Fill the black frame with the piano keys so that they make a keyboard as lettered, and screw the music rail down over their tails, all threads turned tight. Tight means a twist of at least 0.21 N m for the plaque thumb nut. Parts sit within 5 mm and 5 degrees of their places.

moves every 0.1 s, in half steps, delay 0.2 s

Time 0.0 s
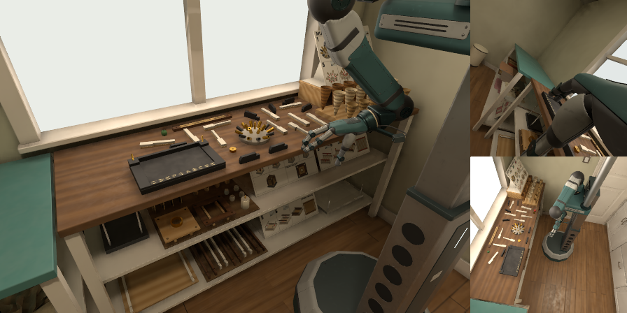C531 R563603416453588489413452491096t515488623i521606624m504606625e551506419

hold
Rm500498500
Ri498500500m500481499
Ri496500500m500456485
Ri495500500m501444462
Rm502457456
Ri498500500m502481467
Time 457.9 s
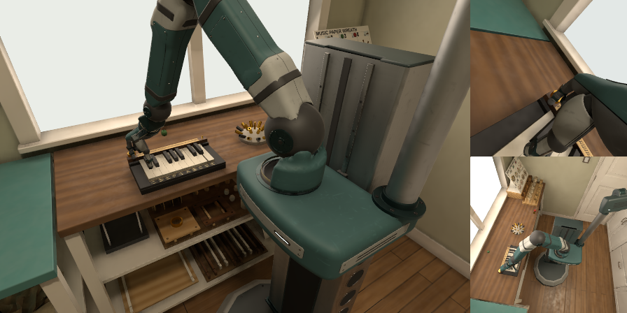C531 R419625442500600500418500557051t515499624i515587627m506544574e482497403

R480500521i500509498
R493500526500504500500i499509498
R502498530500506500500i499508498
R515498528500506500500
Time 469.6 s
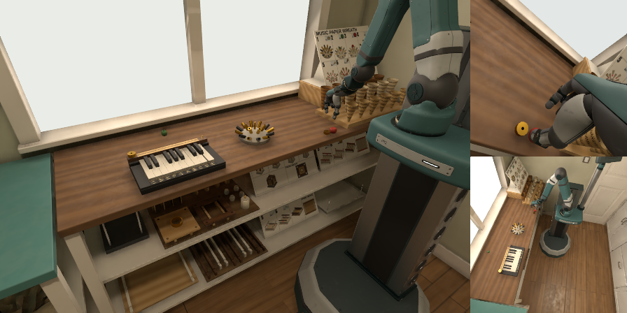C531 R602618524500600500473500596027t515518624i515576625m507544574e622483466

hold
hold
hold
R498530499
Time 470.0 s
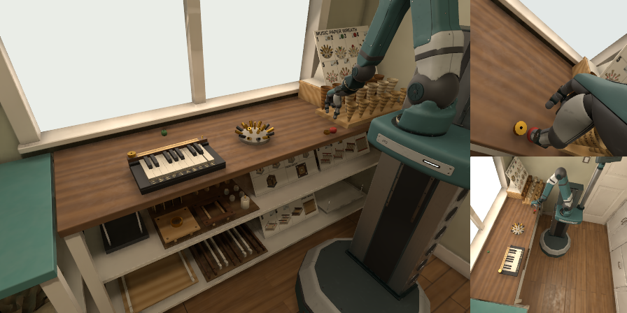C531 R602618524500600500473500596027t515518624i515576625m507544574e622483466

R497562501
R496580502
R497580501499500502500
R498564499
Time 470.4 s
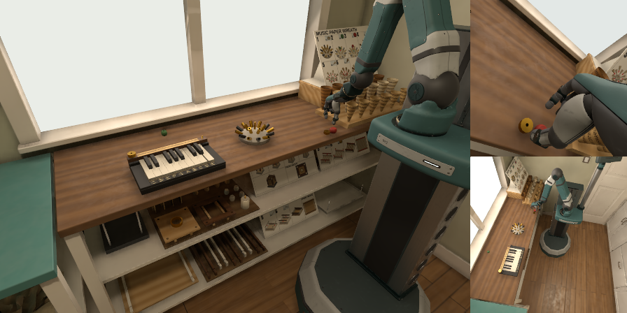C531 R601629524500600500472500596027t515518624i515576625m507544574e619490478

R500544500
R500522500
R500506500
hold
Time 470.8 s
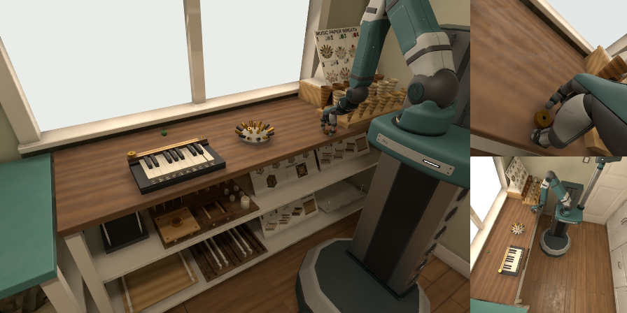C531 R601639524499600500473500596027t515518624i515576625m507544574e616499488

R500500500500500500500t500506500i500494500
Rt500512500i500488500
Ri500488500
Rt500503499i500496499
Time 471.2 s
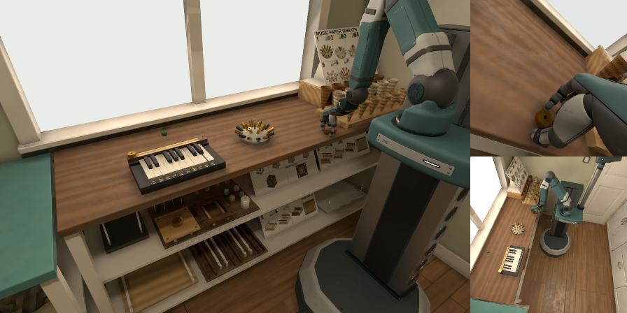C531 R601639524499600500473500596020t515522624i515572626m507544574e616499488

Rt501507498i501493498m500500497
Rt501510497i502490497
R500498500i501491498m500500497
Rm500500497
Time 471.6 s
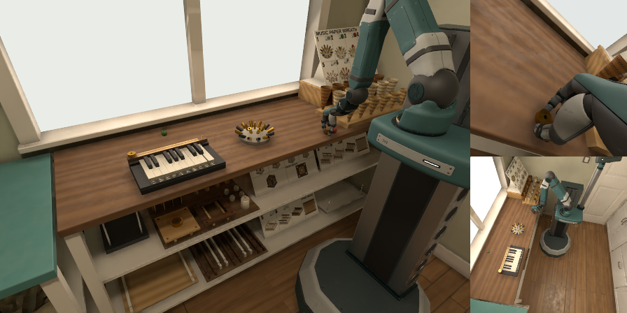C531 R601639524499600500473500596011t515528624i516565625m507544572e616499488

R500492500m500500497
R500474500m500500497
R498452499m500500497
R484428495500496500500
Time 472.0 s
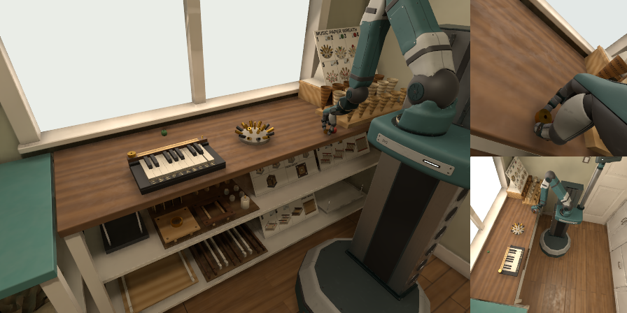C531 R601637524499600500473500596011t515529624i515565625m507544569e616497486

R465414492500490500500m500500497
R438426489500482500500
R414446486500476500500i501491498m500500497
R396466484500472500500
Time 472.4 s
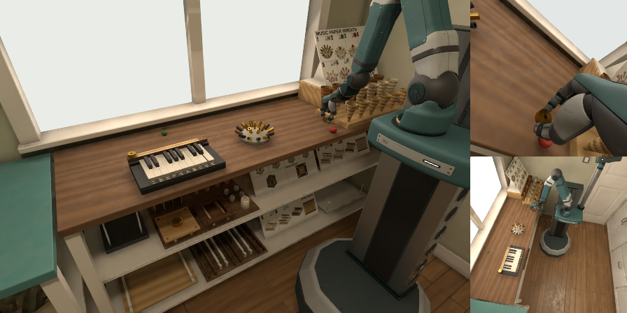C531 R594620523499600500465500594011t515529623i515565625m507544565e618485469

R389478482500472500500
R387488481499472502500m500501499
R385496480499472502500
R383500479499474502500
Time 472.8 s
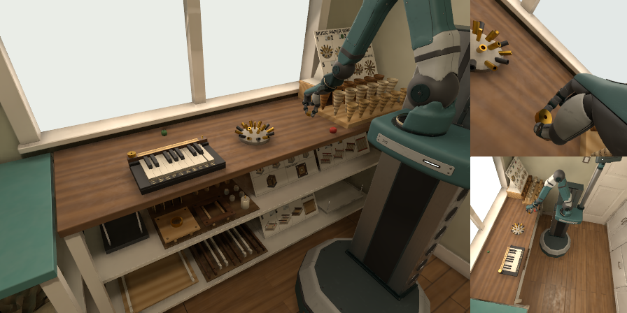C531 R572615520500600500447500585011t515529624i515565625m507544563e612484463

R385502477499476502500
R385500477499476502500
R385500477500478500500
R386502478499478502500
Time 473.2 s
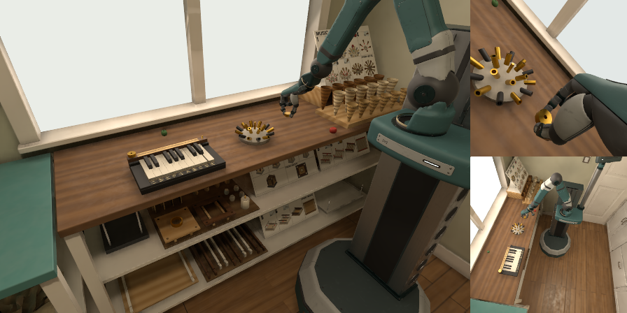C531 R548615516500600499432500573011t515529624i515565625m507545563e602487463

R386502478501480503500
R386502478501482503500
R387500476499482502500
R389500477499484502500
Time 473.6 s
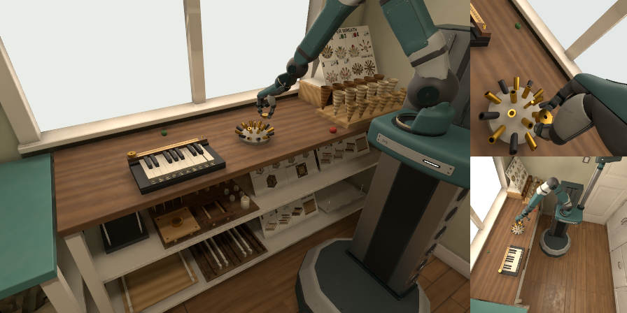C531 R524615512500600500422500562011t515529624i515565625m507545563e592493463

R392502480501486503500
R412502482501488503500
R433502486500492500500
R463500491
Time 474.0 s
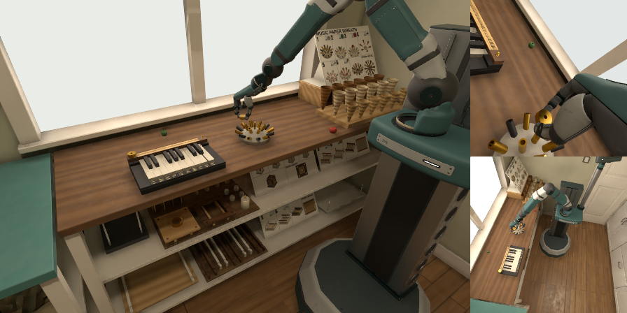C531 R503615508500600499416500554011t515529624i515565625m507545563e582500463

R486500496501498503500
R497500498
hold
hold
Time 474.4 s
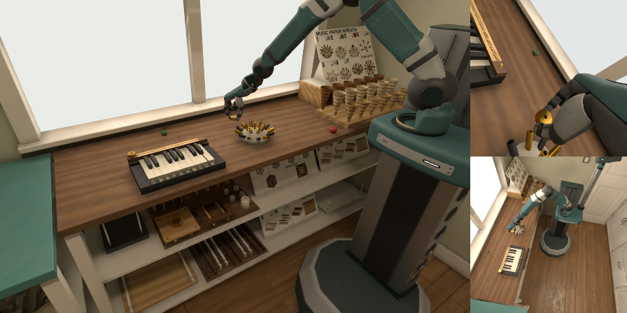C531 R498615507500600500414500552011t515529624i515565625m507545563e579501463

hold
B504500500
B515500500
R498500499 B529500500
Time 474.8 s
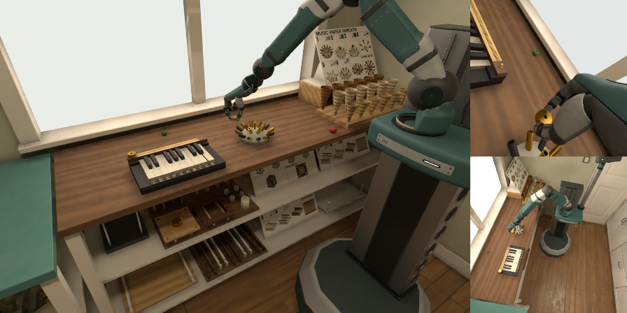C531 R497615507499600500414500552011t515529624i515565625m507545563e579501462

Rt500508499 B543500500
B552500500
B556500500
B554500500
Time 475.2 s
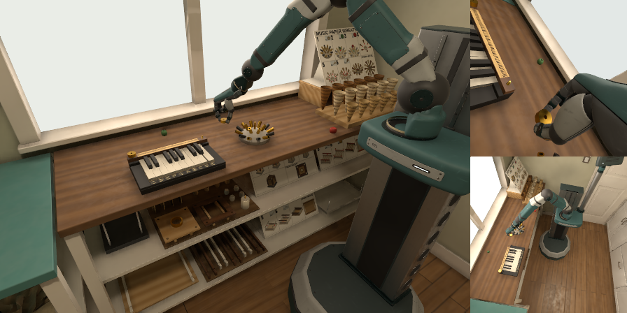C531 R482615498499600500414500552011t515528624i515565625m507545563e564501454

B548500500
B538500500
B524500500
hold
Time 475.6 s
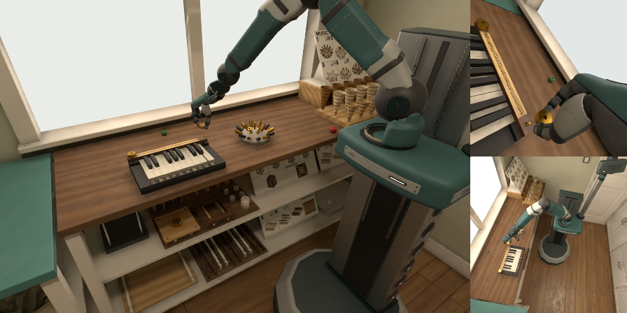C531 R464615487500600500414500552011t515528624i515565625m507545563e546501443

hold
hold
hold
hold
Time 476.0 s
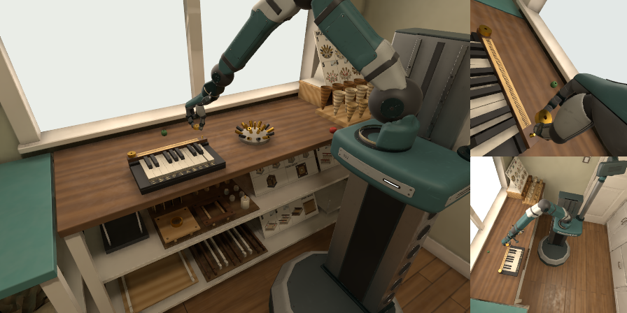C531 R463615486499600500415500552011t515528624i515565625m507545563e544501442

hold
R520516506502500501500
R534530510504500500500
R526522507
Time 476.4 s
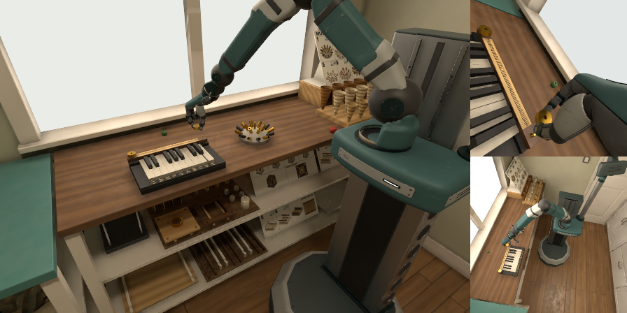C531 R464616486499600500415499552011t515528624i515565625m507545563e545502442

hold
hold
hold
R499510502501498498500
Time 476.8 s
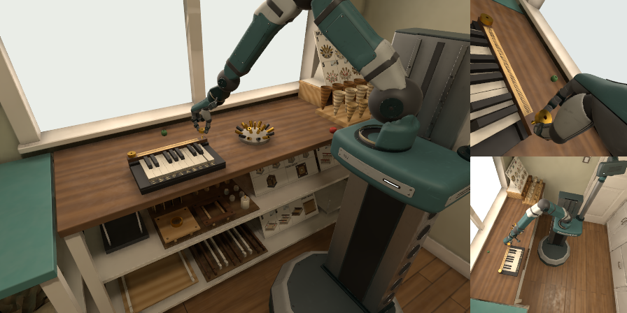C531 R467619487499600502415498552011t515528624i515565625m507545563e545502443

R499518502
R498518499
R500512500
R500510500
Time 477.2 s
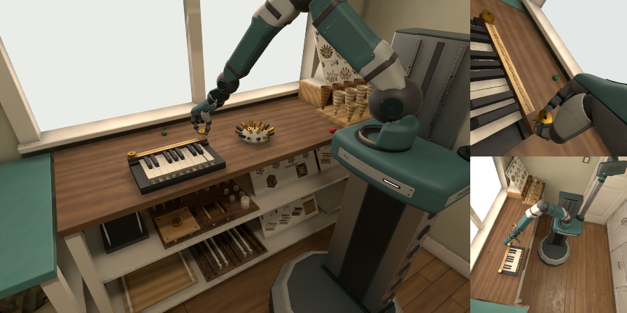C531 R467622487500600502414499551011t515528624i515565625m507545563e543504444

R500510500
R500508500
R501504498t500507498i501494498
R501502498t500502499i500498499
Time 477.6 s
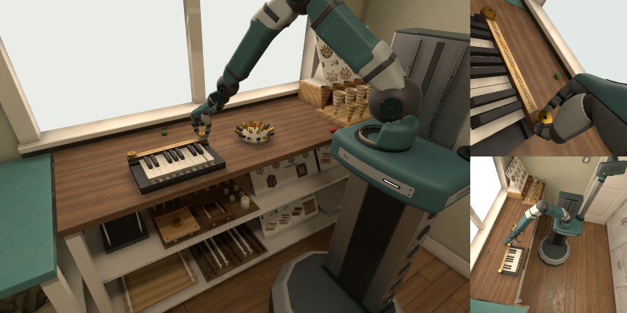C531 R467624488500600502414499551011t515528624i515565625m507545563e543505445

Rt500499500i500501500
Rt500496500i500502500
Rt500494500i500504500
Rt501488500i500512500m500499505
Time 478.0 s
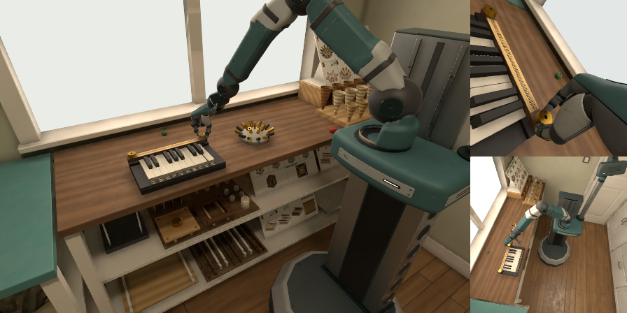C531 R467624487500600502414499551014t514527624i515567625m507545563e542505445

Rt501490500i500510500m500499506
Ri500506500m500500506
Rt500498500m499500506
Rm499500505
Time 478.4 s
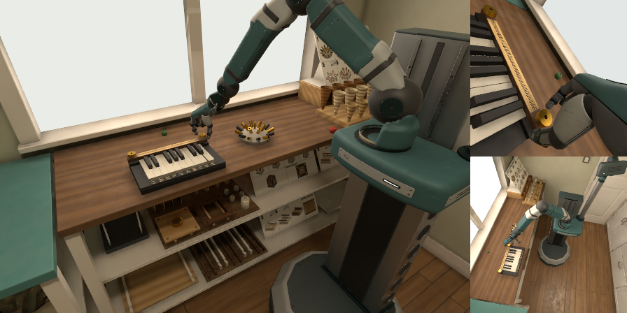C531 R467624487500600502414499551029t515517624i515577625m507544568e542505445

R503500499t500495500i500505500m500499504
R510502495t500483500i500517500
R518502490497502501500m500500501
R523500486497504501500
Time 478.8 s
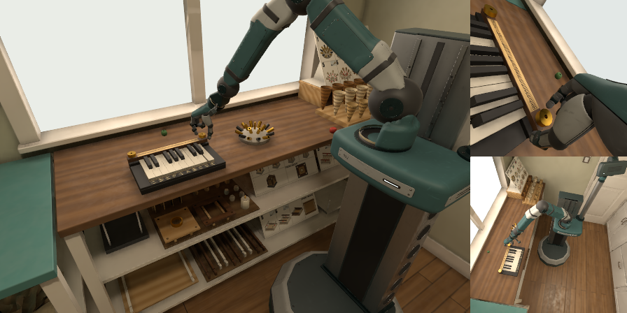C531 R468625487500600502414499551037t515511624i515583625m506543574e543504445

R523502486
R514502492498502499500
hold
hold
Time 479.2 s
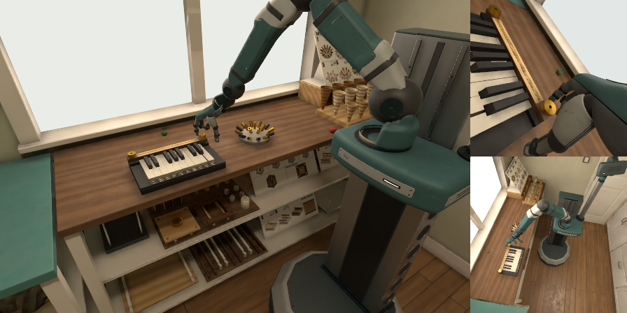C531 R472625484500600501415499553055t515499624i515594625m506544574e544502444

hold
R515500507500502500500
R528500513500506500500
R533498504
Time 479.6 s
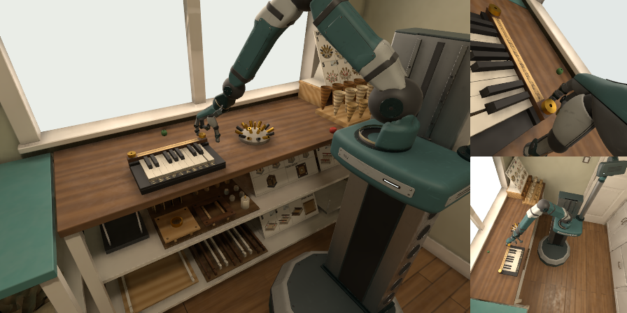C531 R474625485500600500416500554055t515499624i515594625m506544574e545502444

R532498494500502500500
R524500484
R517502477500498500500i501497501
R505500473500496500500i502497501
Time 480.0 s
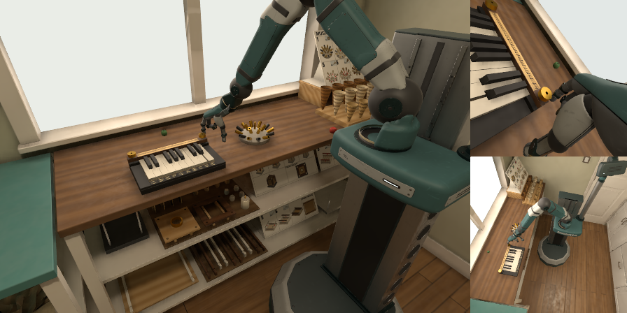C531 R480625484500600500417500556056t515499624i514596625m506544574e548500444

R496500469501494498500
R483500470501492498500i504498501
R474500474500492500500i504501501
R469500485500494500500i503504500
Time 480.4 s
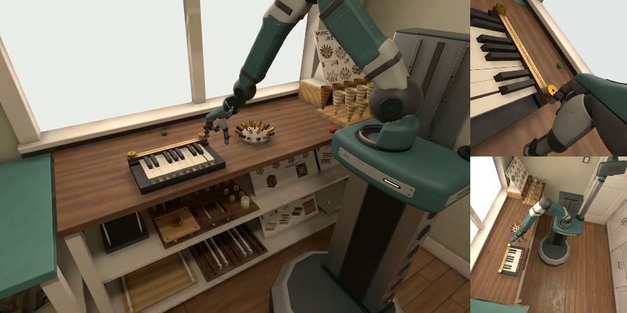C531 R481625479500600500415500553052t515499624i514589626m506544574e548499442

R468500499i502506499
R472500511i501508499
R478500519500502500500i500509499
R491500525500504500500i499508499
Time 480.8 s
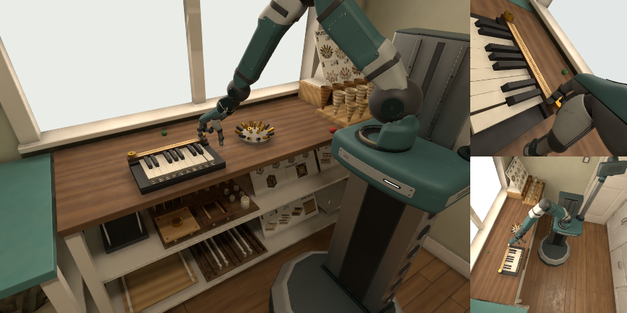C531 R475625478500600500414500551053t515499624i518590626m506544574e545500441

R501498529500504500500
R513498527500506500500i499503499
R523500524500506500500i498500499
R526500512500504500500i498497500
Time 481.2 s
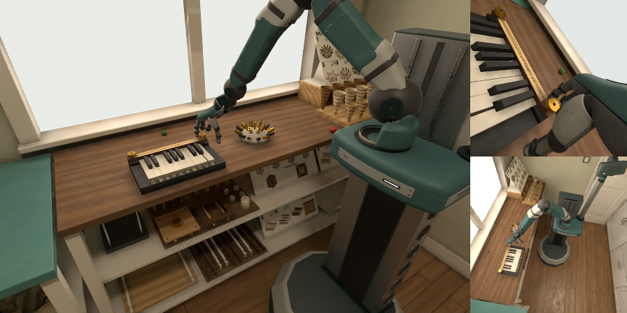C531 R475625484500600500415500553058t515499624i518600625m506544574e545501443

R528500501500504500500i497494500
R525500490i498493501
R518500478500498500500i499492501
R508500472500496500500i500492502
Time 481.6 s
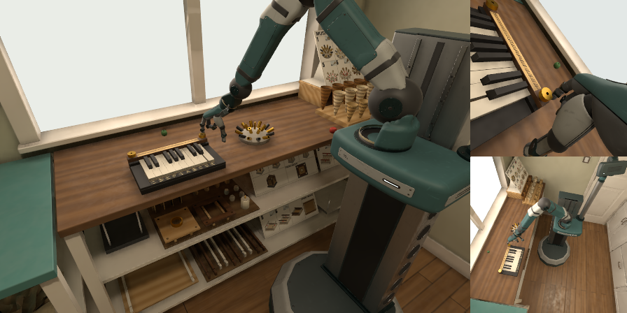C531 R480625484500600500417500556057t515499624i514600624m506544574e548500444

R498500470500494500500i502493502
R485500472500492500500i503495502
R474502477500492500500i504499501
R468502487500494500500i503503500
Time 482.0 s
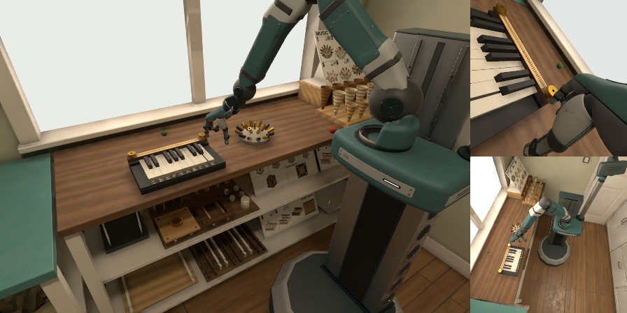C531 R481625479500600500415500553052t515499624i513589626m506544574e548499442

R469500497i503505500
R473498509i502508499
R479500518500500500500i501509499
R490500527500502500500i499509498
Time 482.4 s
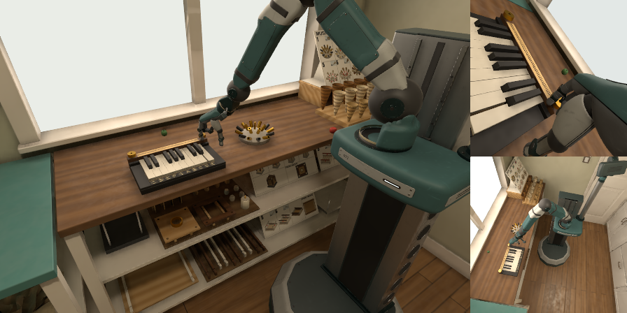C531 R475625478500600500414500551052t515499624i517588627m506544574e545500441

R501498529500506500500i499508499
R513498527500506500500i499506499
R523500524500506500500i498501500
R528500513
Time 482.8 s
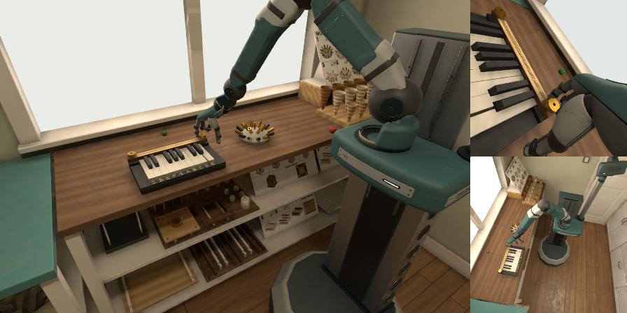C531 R474625483500600500415500553058t515499624i519600625m506544574e545501443

R529500502500504500500i497494501
R527500491i497492501
R520500479500498500500i497489502
R508500472500496500500i499489502
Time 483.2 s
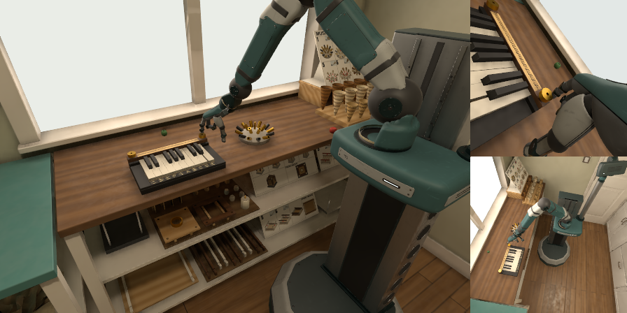C531 R480625484500600500417500556059t515499624i514602624m506544574e548500444

R496500469500494500500i502491502
R485502472500492500500i503494501
R474502477i503499500
R470500488500494500500i503502500
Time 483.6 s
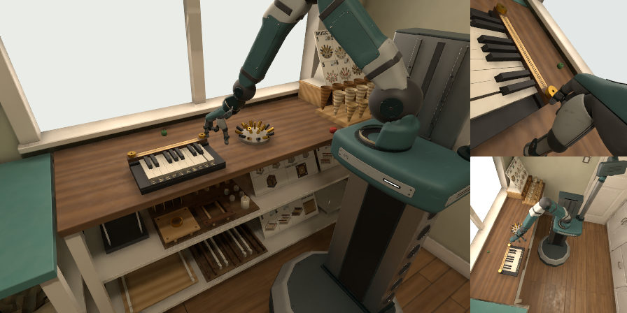C531 R480625479500600500415500553052t515499624i513588626m506544574e548499442

R472500499i502505500
R475498510i502508500
R479500518500502500500i501510499
R491500525500504500500i499510498
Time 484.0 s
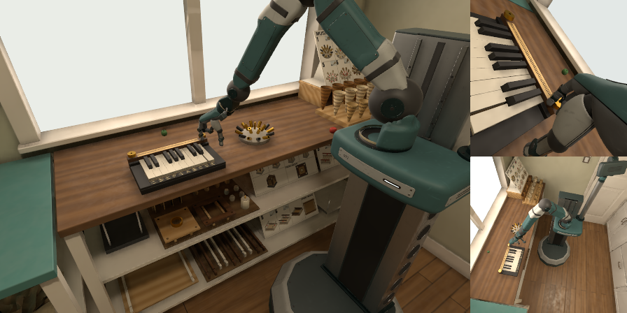C531 R475625478500600500414500551051t515499624i517587627m506544574e545501441

R502500530500506500500i498508498
R513498527500506500500i498505499
R523500524500506500500i498501500
R529500514i498498500
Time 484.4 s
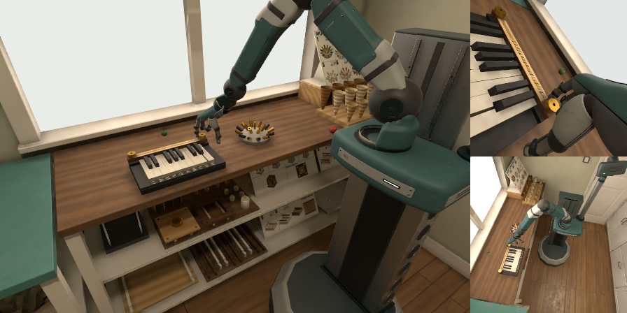C531 R474625483500600500415500553058t515499624i517600624m506544574e545502443

R528500501500504500500i498495501
R524500489500502500500i498493501
R520500479500498500500i499493501
R508500472500496500500i501492502
